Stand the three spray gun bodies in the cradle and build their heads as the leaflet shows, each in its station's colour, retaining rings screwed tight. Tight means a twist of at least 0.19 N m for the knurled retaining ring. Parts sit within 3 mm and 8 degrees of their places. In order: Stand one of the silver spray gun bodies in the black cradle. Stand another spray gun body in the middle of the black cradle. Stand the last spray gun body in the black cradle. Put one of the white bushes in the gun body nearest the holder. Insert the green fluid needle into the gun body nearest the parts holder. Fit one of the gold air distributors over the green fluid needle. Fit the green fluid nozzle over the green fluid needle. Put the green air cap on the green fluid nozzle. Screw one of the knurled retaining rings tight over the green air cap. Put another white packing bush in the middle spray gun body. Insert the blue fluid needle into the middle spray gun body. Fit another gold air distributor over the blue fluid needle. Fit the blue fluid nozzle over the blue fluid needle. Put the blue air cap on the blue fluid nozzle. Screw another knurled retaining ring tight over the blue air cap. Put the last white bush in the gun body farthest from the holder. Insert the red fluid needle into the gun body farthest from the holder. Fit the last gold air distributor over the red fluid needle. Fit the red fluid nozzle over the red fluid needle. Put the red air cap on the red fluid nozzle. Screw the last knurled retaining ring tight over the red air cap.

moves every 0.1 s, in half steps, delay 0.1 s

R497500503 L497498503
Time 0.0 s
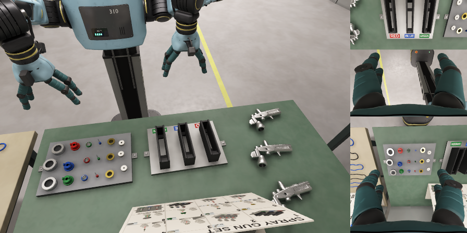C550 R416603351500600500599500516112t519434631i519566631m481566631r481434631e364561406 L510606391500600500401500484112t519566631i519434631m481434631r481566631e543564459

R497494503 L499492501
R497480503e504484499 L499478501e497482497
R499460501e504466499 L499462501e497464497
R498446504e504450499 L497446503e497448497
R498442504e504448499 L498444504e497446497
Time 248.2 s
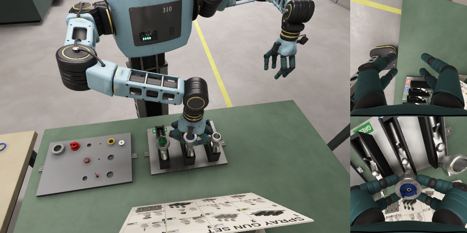C550 R515648346500600500598500479026t519478608i519520608m481520608r481479608e440580356 L603626416502600492531491405049t519533631i519467631m481467631r481533631e598577497

R499504501500588500500
R497502500500618500500e504492502
R496500501500630500500i500483489m500483487r500519485
R496500501500632500500
R497500500500632500500
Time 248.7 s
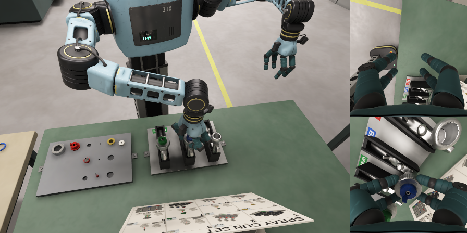C550 R515649346499600500561500421027t519478608i519520608m481520608r481480608e441579357 L603626416502600492531491405049t519533631i519467631m481467631r481533631e598577497

R497500500499632499500
R497500500499634499500
R497500500499634499500
R497500500500634500500
R497500500500632500500
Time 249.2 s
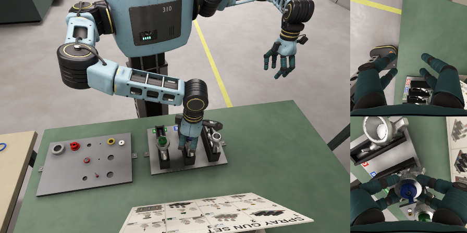C550 R515649346500600500466500406027t519478608i519520608m481520608r481480608e441579357 L603626416502600492531491405049t519533631i519467631m481467631r481533631e598577497

R497500500500632500500
R499500501500632500500e507490502
R497500500500632500500
R497500500500634500500
R497500500500634500500
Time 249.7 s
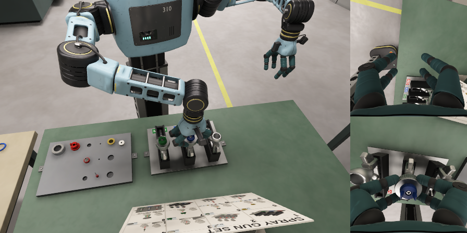C550 R515649346500600500402500478027t519478608i519520608m481520608r481480608e441577357 L603626416502600492531491405049t519533631i519467631m481467631r481533631e598577497

R497500500500634500500
R497500500500632500500
R497500500500632500500
R497500500500632500500
R497500500500632500500e510490502
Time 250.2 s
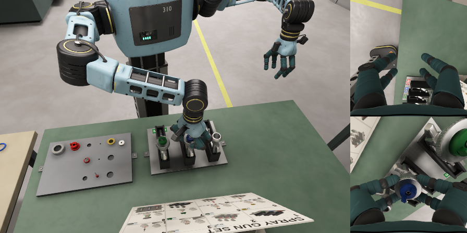C550 R515649346500600500429500571027t519478608i519520608m481520608r481480608e441576357 L603626416502600492531491405049t519533631i519467631m481467631r481533631e598577497

R497500500500632500500
R497500500500634500500
R497500500500634500500
R497500500500632500500
R497500500500632500500
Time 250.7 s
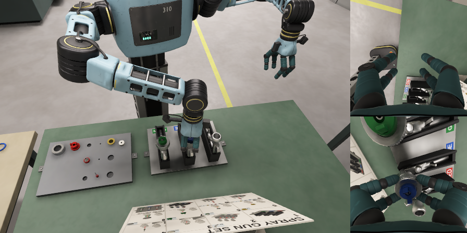C550 R516650346501600500522500598027t519478608i519520608m481520608r481480608e442574357 L603626416502600492531491405049t519533631i519467631m481467631r481533631e598577497

R497500500500632500500
R497500500500634500500e510484505
R497500500500634500500
R497500500501626501500
R497500500500588500500
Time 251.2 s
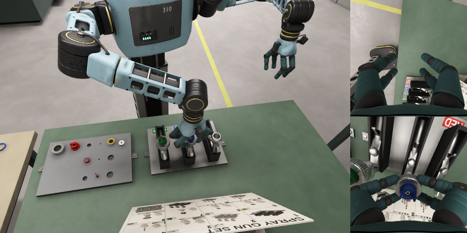C550 R516650346500600499594500534027t519478608i519520608m481520608r481480608e443571358 L603626416502600492531491405049t519533631i519467631m481467631r481533631e598577497

hold
R496500501500514500500
hold
hold
R496500501500500500500t500507497i500487492m500487491r500514490e510486505
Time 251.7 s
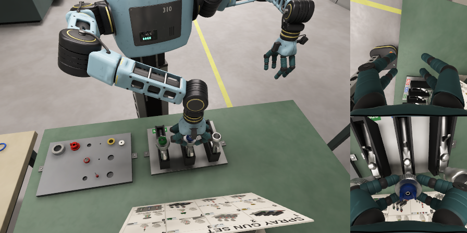C550 R516650346500600500600500505027t519478608i519520608m481520608r481480608e444570358 L603626416502600492531491405049t519533631i519467631m481467631r481533631e598577497

R496500501500502500500t500503499i500495498m500495497r500505497e511482506
Rt500499500i500501500m500501500r500499500e511482506
Rt500498500i500503500m500503500r500497500
Rt500497502i500504501m500503501r500497501
R497500500500492500500t500496503i500506503m500506503r500495503
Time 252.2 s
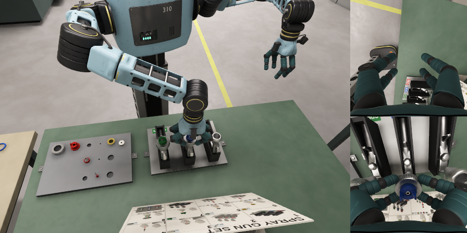C550 R515650346500600500600500505032t519475609i519523609m481523608r481477608e445567359 L603626416502600492531491405049t519533631i519467631m481467631r481533631e598577497

R499500501500454500500t500496504i500506504m500506504r500495504
R499498501500412500500t500498502i500504503r500497503
R497498503500380500500i500501501m500501501r500499501
R497498503499368499500t500501499
R496500501499364499500
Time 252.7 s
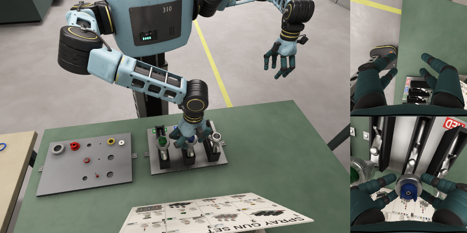C550 R515650346499600500584500554041t519472613i519528612m481528612r481472612e444569359 L603626416502600492531491405049t519533631i519467631m481467631r481533631e598577497

R497500500500364500500
R497500500500364500500
R499498501500364500500
R497500503500364500500
R497498503500364500500
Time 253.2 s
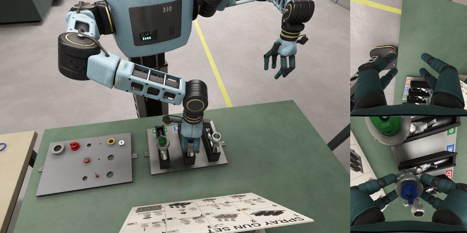C550 R516650346500600500497500600039t519473612i519528612m481527612r481473612e443572358 L603626416502600492531491405049t519533631i519467631m481467631r481533631e598577497

R496500501500364500500
R497498500499364499500e501508499
R497498500499364499500
R499498501500364500500
R497500503500364500500
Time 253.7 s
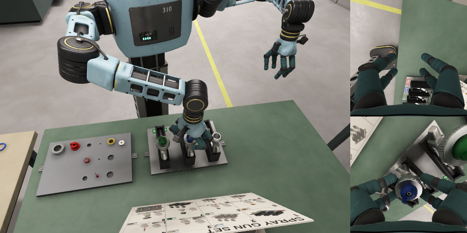C550 R515650346500600500413500549039t519473612i519528612m481527612r481473612e442574357 L603626416502600492531491405049t519533631i519467631m481467631r481533631e598577497

R499500501500364500500
R496500501501364499500
R496498501501364499500
R496498501500364500500e500504500
R499500501499364499500
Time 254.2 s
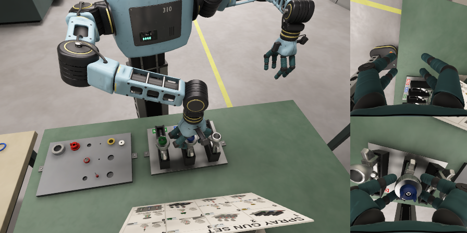C550 R515650346500600501413500451039t519473612i519528612m481527612r481473612e442577357 L603626416502600492531491405049t519533631i519467631m481467631r481533631e598577497

R499500501499364499500
R499500501501364499500
R496498501500364500500
R497498500500364500500
R496498501500364500500
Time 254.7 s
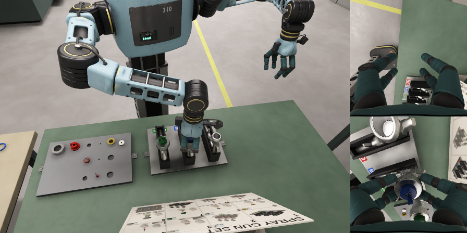C550 R516650346500600500497500400039t519473612i519528612m481527612r481473612e441578357 L603626416502600492531491405049t519533631i519467631m481467631r481533631e598577497

R499500501500372500500
R497500503500410500500e501496501
R499500501500454500500
R497498500
hold
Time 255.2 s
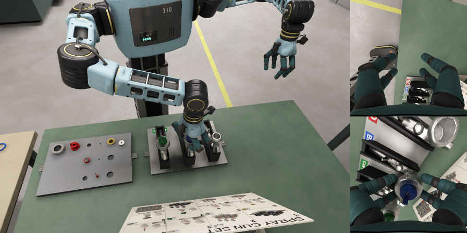C550 R516650346500600500563500422039t519473612i519528612m481527612r481473612e441579357 L603626416502600492531491405049t519533631i519467631m481467631r481533631e598578497

hold
Rt500504497i500497497m500497497r500503497
R497498503500502500500t500501500i500499500m500499500r500501500
Rt500503499i500495498m500496498r500504498
Rt500499500i500497499m500496499
Rt500499500i500498498m500497498
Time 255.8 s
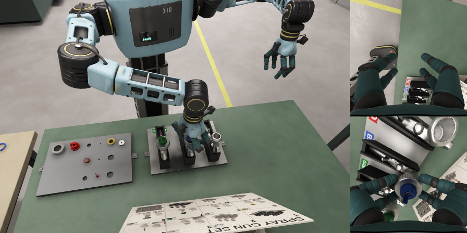C550 R515650346499600500562500422034t519475611i519525611m481525610r481475610e441578357 L603626416502600492531491405049t519533631i519467631m481467631r481533631e598578497

R497500500500508500500i500498499m500496499r500502499
R497500500500546500500i500496499r500499500
R496500501499590499500t500502499i500496498m500497499r500504498
R497500503499622499500t500504498i500494497m500495497r500507497
R497498503499634499500t500506497i500493496m500493496r500509495
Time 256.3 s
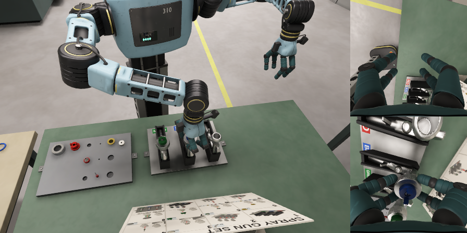C550 R515650346499600500534500406031t519474610i519522609m481521609r481477609e442578357 L603626416502600492531491405049t519533631i519467631m481467631r481533631e598578497

R497498503500636500500
R499498501500636500500r500507496
R499498501500636500500t500503499
R497498500499638499500
R497498500499638499500
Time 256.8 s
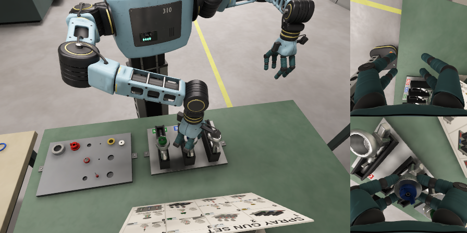C550 R516650346499600500437500422028t519476609i519521609m481520608r481478609e442578357 L603626416502600492531491405049t519533631i519467631m481467631r481533631e598578497

R497498500500638500500e504490502
R497498500500636500500
R497498500500636500500
R496498501500636500500
R496498501500636500500
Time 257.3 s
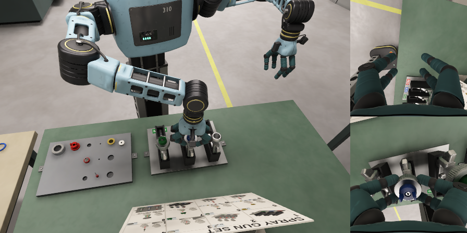C550 R516650346500600500401500514028t519477609i519521609m481520608r481478609e442576357 L603626416502600492531491405049t519533631i519467631m481467631r481533631e598577497

R497498500500636500500
R499498501500638500500e511486503
R499498501500638500500
R497498500500638500500
R497498500500636500500
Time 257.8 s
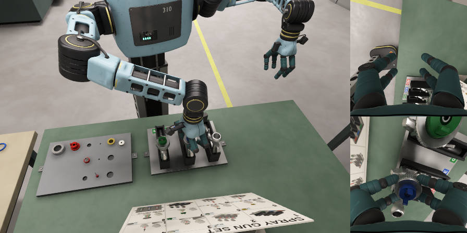C550 R516650346500600500462500592028t519477609i519521609m481520608r481478609e443573357 L603626416502600492531491405049t519533631i519467631m481467631r481533631e598577497

R497498500500636500500
R497498500500636500500
R497498500500630500500
R496498501500592500500
hold
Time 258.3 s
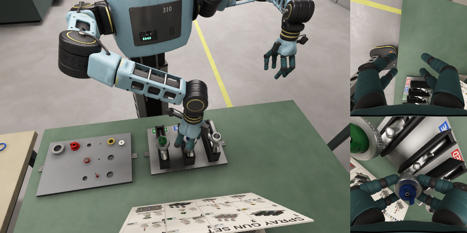C550 R516650346500600500557500582028t519477609i519521608m481520608r481478609e443571358 L603626416502600492531491405049t519533631i519467631m481467631r481533631e598577497

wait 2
Rt500501500i500496498m500497499r500504498
Ri500497498
R497498500500502500500i500499499m500499499r500501499
Rt500499500i500501500m500501500r500499500
R497498500t500498500i500503500m500503500r500497500
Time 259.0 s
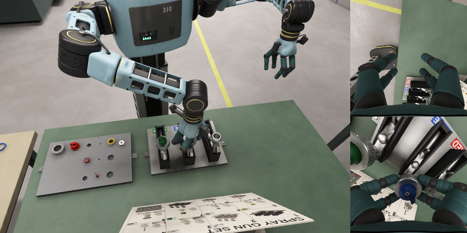C550 R515650346500600500567500575029t519476610i519521609m481521609r481478609e443571358 L603626416502600492531491405049t519533631i519467631m481467631r481533631e598577497

Rt500497502i500503501m500504501r500497502
Rt500496503i500505503m500506503r500495503
R497498500500494500500t500498502i500505504m500506504r500497503
R499498501500458500500t500499500i500505503
R497498503500416500500i500502501m500501501
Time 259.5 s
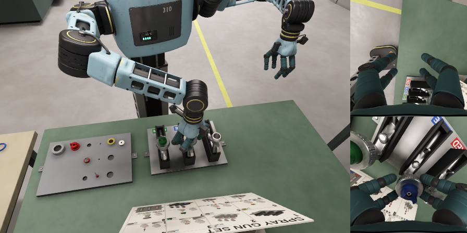C550 R515650346500600500565500576039t519472612i519527612m481527612r481473612e443571358 L603626416502600492531491405049t519533631i519467631m481467631r481533631e598577497

R497500503500384500500i500500499
R497500503500374500500
R497500500500372500500
R497498500501370499500e497504500
R496500501501370499500
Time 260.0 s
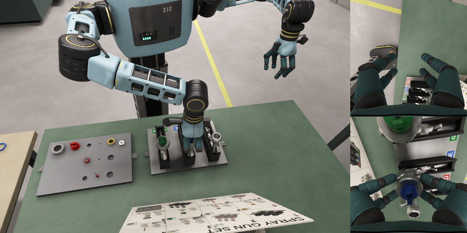C550 R516650346500600500485500599039t519473612i519527611m481528612r481472612e443573358 L603626416502600492531491405049t519533631i519467631m481467631r481533631e598577497

R497498503499370499500
R497500503499372499500
R499498501499372499500
R497500500500370500500
R497498500500370500500
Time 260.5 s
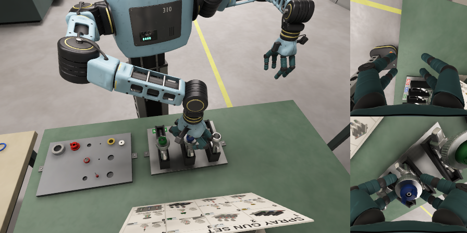C550 R516650346500600500410500543039t519473612i519527611m481528612r481472612e442575357 L603626416502600492531491405049t519533631i519467631m481467631r481533631e598577497

R496500501500370500500
R497500503500372500500
R497498503500370500500
R499498501499370499500
R497498500500370497500e500500500
